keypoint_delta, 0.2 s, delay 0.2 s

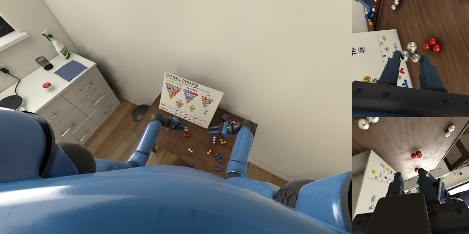R 230 791 316, -71 69 16, -42 -23 -88, 30. L 59 814 359, 75 66 7, -61 72 -32, 37. Base. Head 9 62. Camera 903, 0 88 47, 100 0 0

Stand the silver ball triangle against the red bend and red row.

R440520498474476498467446516 L516506497536459517489510493 B500500500
